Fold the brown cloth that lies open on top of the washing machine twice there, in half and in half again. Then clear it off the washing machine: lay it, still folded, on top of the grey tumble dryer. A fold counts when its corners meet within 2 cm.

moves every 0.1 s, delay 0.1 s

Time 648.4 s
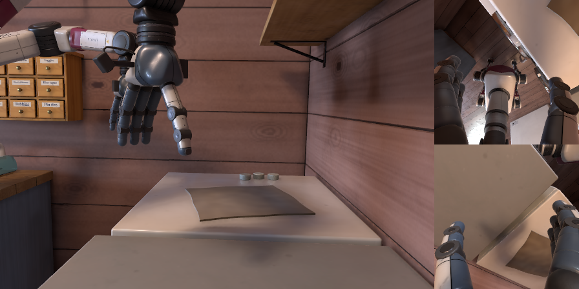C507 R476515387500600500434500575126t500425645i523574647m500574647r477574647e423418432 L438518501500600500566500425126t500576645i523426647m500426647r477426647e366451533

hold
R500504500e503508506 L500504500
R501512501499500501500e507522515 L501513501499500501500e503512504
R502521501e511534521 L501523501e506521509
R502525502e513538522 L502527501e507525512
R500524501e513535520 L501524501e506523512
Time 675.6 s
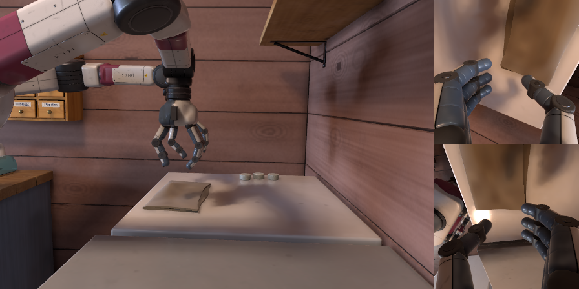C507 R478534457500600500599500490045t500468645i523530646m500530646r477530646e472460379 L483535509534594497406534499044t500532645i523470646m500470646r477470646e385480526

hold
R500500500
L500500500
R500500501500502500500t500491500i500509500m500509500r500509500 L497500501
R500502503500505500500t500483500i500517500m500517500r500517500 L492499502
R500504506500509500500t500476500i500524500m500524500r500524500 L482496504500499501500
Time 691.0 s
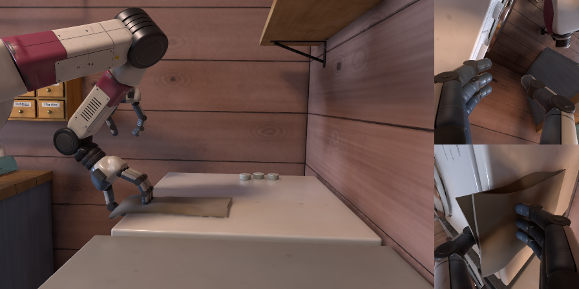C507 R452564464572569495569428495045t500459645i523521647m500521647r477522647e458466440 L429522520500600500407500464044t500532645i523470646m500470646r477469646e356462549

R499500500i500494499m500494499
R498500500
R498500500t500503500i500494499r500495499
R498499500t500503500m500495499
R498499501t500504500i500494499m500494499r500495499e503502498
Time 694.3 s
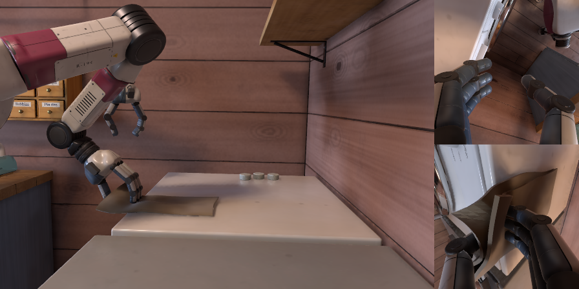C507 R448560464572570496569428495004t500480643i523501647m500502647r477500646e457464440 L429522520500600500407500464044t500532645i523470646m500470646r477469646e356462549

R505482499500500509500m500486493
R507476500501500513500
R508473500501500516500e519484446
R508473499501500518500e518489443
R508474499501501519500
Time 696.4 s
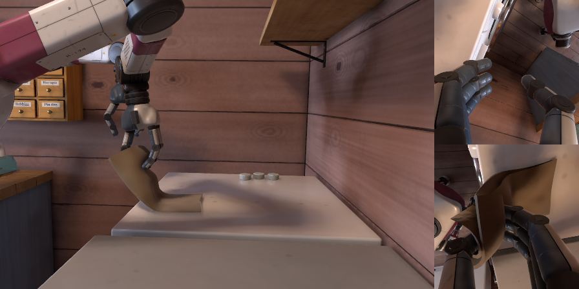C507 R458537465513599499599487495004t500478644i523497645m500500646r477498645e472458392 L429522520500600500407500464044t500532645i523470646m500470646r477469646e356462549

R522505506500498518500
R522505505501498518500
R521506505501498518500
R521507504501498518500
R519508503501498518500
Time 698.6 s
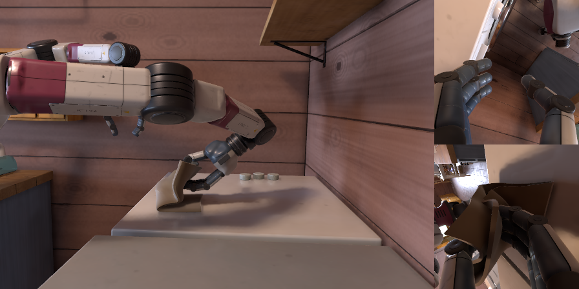C507 R483552469424565499565576502004t500477645i523495644m500498644r477496644e477496411 L430522520500600500407500464044t500532645i523470646m500470646r477469646e356462549

Rt500500499i500520502m500522502r500521502
Rt500495500i500524502m500525502r500526502
Rt500491502i500520502m500522501r500521502
Rt500494501i500515501m500511500r500513501
Rm500504500
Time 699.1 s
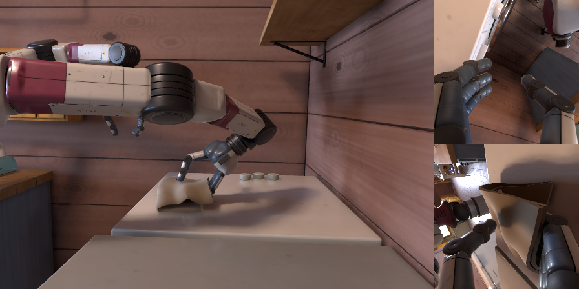C507 R483552469424565499565576502032t500474645i523520646m500524647r477522646e477496411 L430522520500600500407500464044t500532645i523470646m500470646r477469646e356462549

Ri500504500
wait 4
Rt500501500i500499500m500499500r500499500
Rt500505500i500495500m500495500r500495500
hold
Rt500505500i500495500m500495500r500495500
Rt500505500i500495500m500495500r500495500
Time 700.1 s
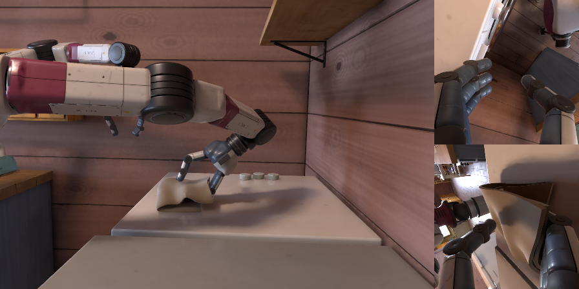C507 R483552469424565499565576502029t500476645i523522647m500523647r477522647e477496411 L430522520500600500407500464044t500532645i523470646m500470646r477469646e356462549

Rt500505500i500495500m500495500r500495500
Rt500505500i500495500m500495500r500495500
Rt500505500i500495500m500495500r500495500
Rt500505500i500495500m500495500r500495500
Rt500505500i500495500m500495500r500495500
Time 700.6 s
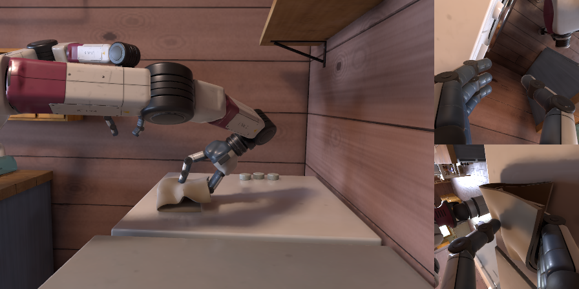C507 R483552469424565499565576502016t500483645i523515647m500516647r477516647e477496411 L430522520500600500407500464044t500532645i523470646m500470646r477469646e356462549

Rt500501500i500499500m500499500r500499500
Rt500510496i500495498m500495498r500494498
Rt500517492i500490496m500491496r500490496
Rt500519491i500490496m500490496r500490496
Rt500516492m500491497
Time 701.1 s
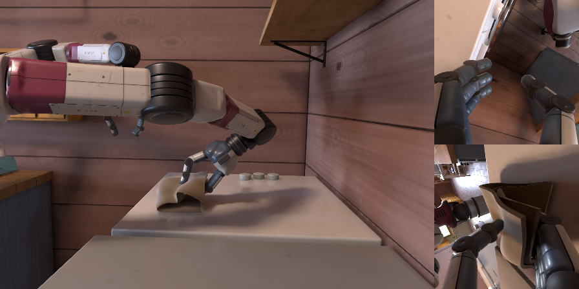C507 R483552469424565499565576502006t500488644i523510646m500511646r477511646e477496411 L430522520500600500407500464044t500532645i523470646m500470646r477469646e356462549

Rt500514494i500494498m500492498r500494498
Rt500513494i500495498r500495498
Rt500512495m500493498
Rt500511496i500496499r500496499
Rt500510496m500494498
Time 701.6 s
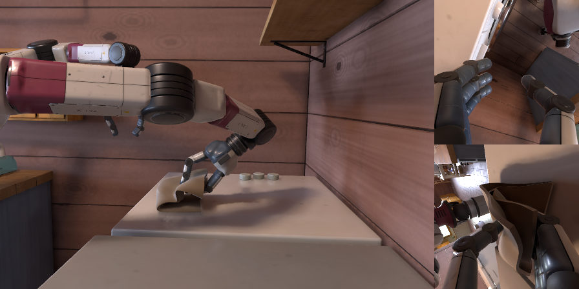C507 R483552469424565499565576502005t500489644i523508645m500511646r477509645e477496411 L430522520500600500407500464044t500532645i523470646m500470646r477469646e356462549

Rt500509496i500496499
hold
Rt500507497i500497499m500495499r500497499
R499500500
R497501500t500506497i500498499r500498499
R494501500
R492501501t500506498m500496499
R491501501
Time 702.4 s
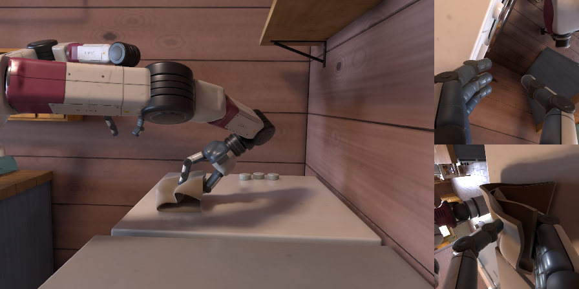C507 R482552469424565499564576502006t500488645i523509646m500511647r477509646e478496410 L430522520500600500407500464044t500532645i523470646m500470646r477469646e356462549

R490501501
R491501501
R492500500t500506498
R494500500t500505498
R497501500
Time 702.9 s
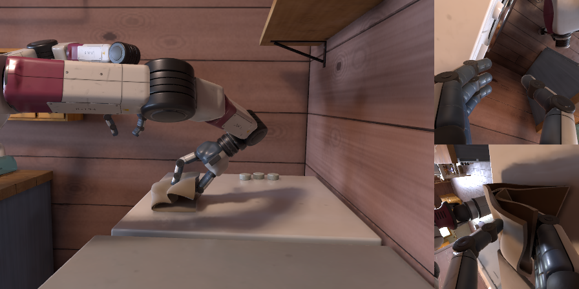C507 R477553470424565499565576502006t500487645i523509646m500511647r477510646e478495407 L430522520500600500407500464044t500532645i523470646m500470646r477469646e356462549

R499501500i500499500r500498500
Rm500497499
hold
hold
Rt500504499
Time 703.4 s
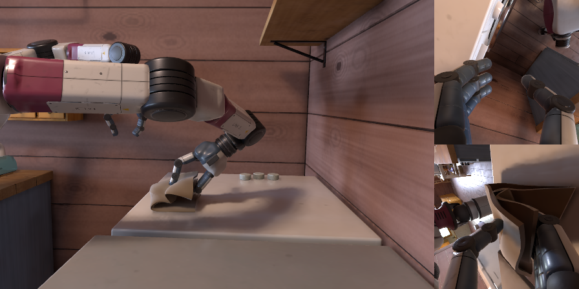C507 R476553470424565499565576502006t500487645i523509646m500511647r477509647e478495406 L430522520500600500407500464044t500532645i523470646m500470646r477469646e356462549

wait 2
Rt500506498i500498499m500496499
Rt500510496i500495498m500494498r500495498
Rt500514494i500494498m500492497r500493498
Ri500494498r500493497
hold
Ri500494498m500492497
hold
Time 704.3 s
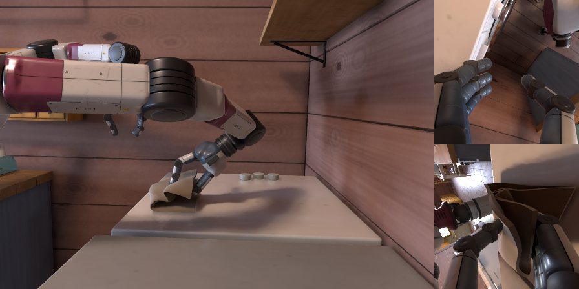C507 R476553470424565499565576502005t500488645i523508646m500511647r477508646e478495406 L430522520500600500407500464044t500532645i523470646m500470646r477469646e356462549

hold
R499498500499500499500
R498495500499500497500
R497490500500500492500
R496484500501500488500
R494479500501500485500e501476480
R493479500500500483500
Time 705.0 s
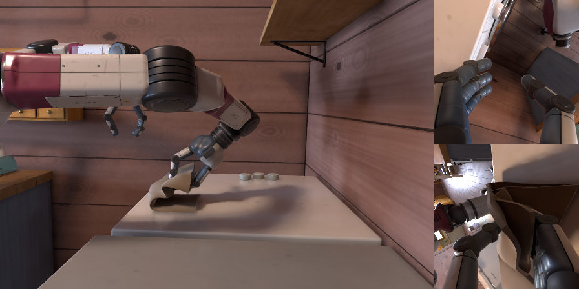C507 R475549470431572499572569502005t500488645i523508646m500511647r477508646e479489402 L430522520500600500407500464044t500532645i523470646m500470646r477469646e356462549

R491481500500500482500
R488484500500500482500
R485486501500500483500
R483489501500500483500
R481493500500500484500
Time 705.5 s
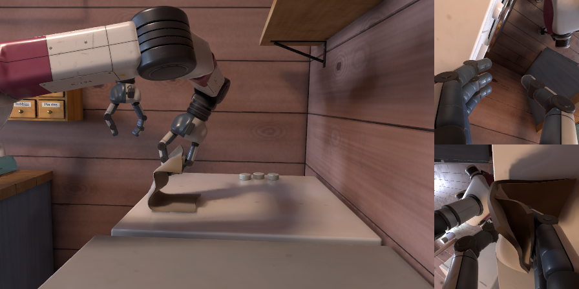C507 R471541470454589499589546502005t500489645i523508647m500511647r477508646e478475394 L430522520500600500407500464044t500532645i523470646m500470646r477469646e356462549

R480496500500500485500e496486495
R481501500500500487500e497490498
R482505501500500490500
R485509500500500494500
R488510500500500497500
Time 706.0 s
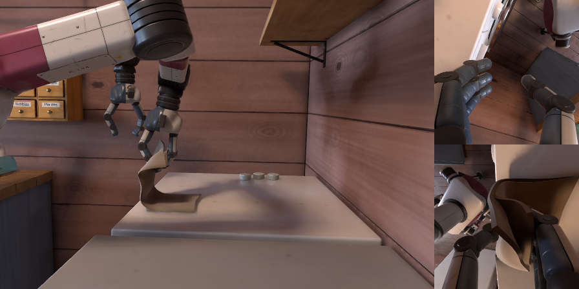C507 R461540470481598499598519502005t500489644i523508647m500512648r477509646e476468392 L430522519500600500407500464044t500532645i523470646m500470646r477469646e356462549

R491511500
R493512500500500502500
R495512500500500503500
R497512499500500503500
R498509500500500502500
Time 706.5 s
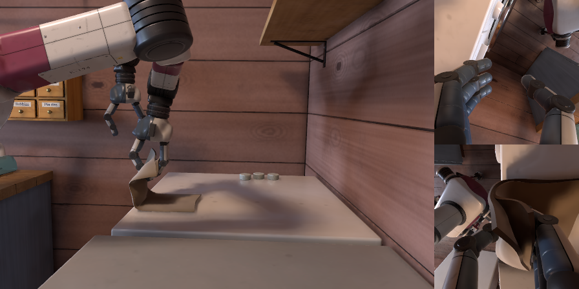C507 R456545470482598499598518502005t500490644i523508647m500512648r477509646e476469394 L430522520500600500407500464044t500532645i523470646m500470646r477469646e356462549

R499506500500500502500
R499503500
hold
hold
hold
hold
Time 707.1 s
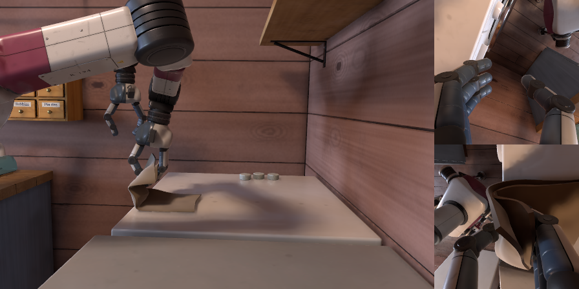C507 R455548470479598499598521502005t500490644i523508647m500512648r477509646e476470394 L430522520500600500407500464044t500532645i523470646m500470646r477469646e356462549

hold
R502500500500501502500
R505499500500501505500
R509499500501501510500
R512500501501502514500
R514501500500502516500
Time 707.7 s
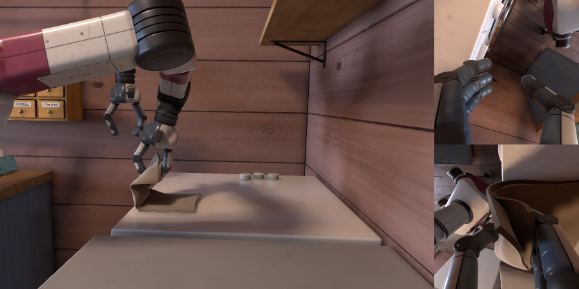C507 R457548470472596500596528501005t500489644i523508647m500512648r477509646e477472393 L430522520500600500407500464044t500532645i523470646m500470646r477469646e356462549

R515502500500502517500
R515504500501502518500e504523503
R514506500501501517500e504525505
R513508500500501516500
R512509500500500516500
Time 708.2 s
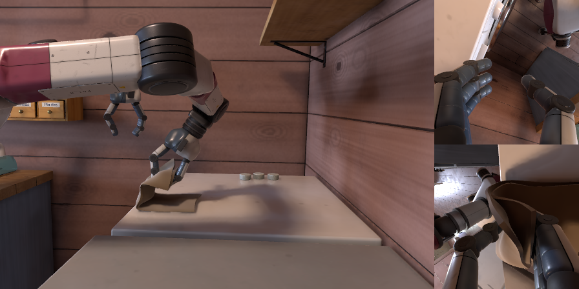C507 R465549470442581502581558498005t500489645i523508647m500512647r477508646e479483394 L430522519500600500407500464044t500532645i523470646m500470646r477469646e356462549

R511509500501500515500
R510508500501500513500
R507506500500500510500
R505504500500500506500
R502503500500500503500
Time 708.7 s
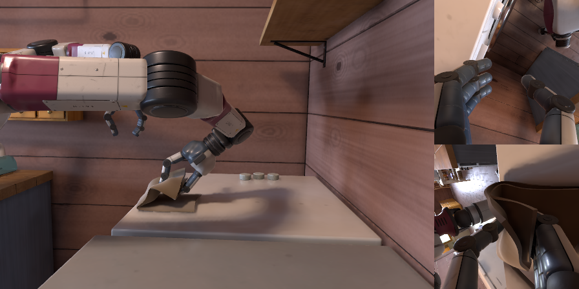C507 R469553470424565502565576498005t500489645i523508647m500511647r477508646e479493400 L430522520500600500407500464044t500532645i523470646m500470646r477469646e356462549

hold
hold
hold
R501500500
R503500500
R505501500
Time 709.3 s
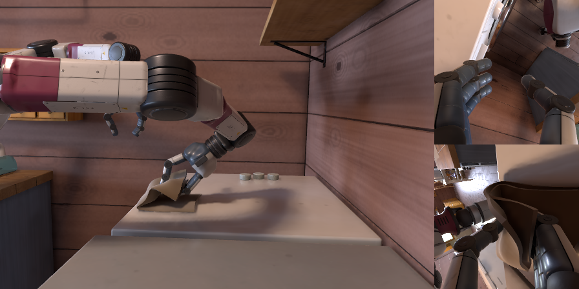C507 R470553470423564502564577499005t500489645i523508647m500511647r477508646e479494401 L430522520500600500407500464044t500532645i523470646m500470646r477469646e356462549

R506501500
R505501500
R504501500
hold
hold
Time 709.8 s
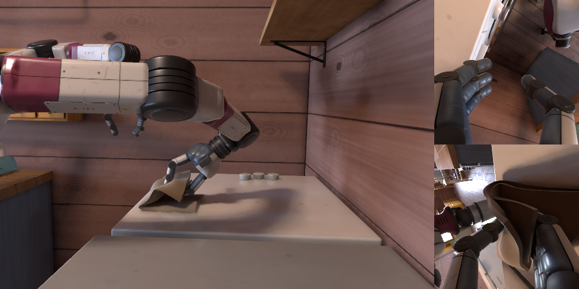C507 R472554470423564502564577499005t500489645i523508647m500511647r477508646e479494402 L430522520500600500407500464044t500532645i523470646m500470646r477469646e356462549

hold
Rt500510495i500496498m500493497r500496498
Rt500500498i500504499m500501499r500504500
Rt500490500i500513500m500509499r500513500
Rt500486500i500515500m500512499r500514500
Rt500486501i500513501m500511500r500512501
Rt500492500i500506500m500506500r500506500
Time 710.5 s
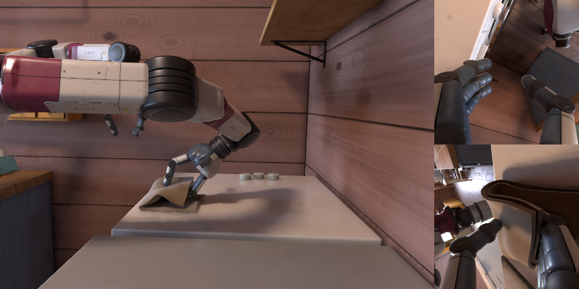C507 R472554470423564502564577499019t500482644i523518646m500518646r477518646e479494403 L430522520500600500407500464044t500532645i523470646m500470646r477469646e356462549

Rt500497500r500502500
hold
hold
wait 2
R501499500
R502498500
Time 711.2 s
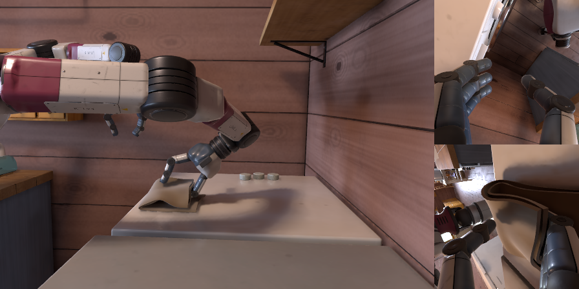C507 R472554470423564502564577498032t500474645i523524646m500524646r477523646e479494403 L430522520500600500407500464044t500532645i523470646m500470646r477469646e356462549

R505497500
R507496500
R509497500
R510499499
R510501499
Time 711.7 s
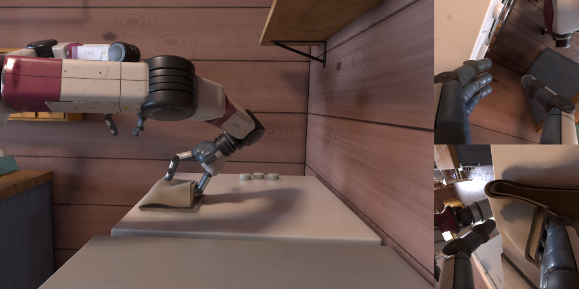C507 R476552470423564502564577499032t500474645i523524646m500524646r477523646e479494404 L430522520500600500407500464044t500532645i523470646m500470646r477469646e356462549

R509500499
R506500500
R504500500
hold
R501500500
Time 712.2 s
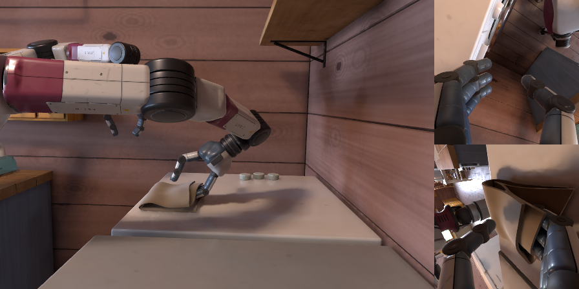C507 R479552470423564502564577499032t500474645i523524646m500524646r477523646e478495407 L430522520500600500407500464044t500532645i523470646m500470646r477469646e356462549

hold
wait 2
L501503495500502499500
L502508488500504498500
L502515477500506497500
L503520468500509495500
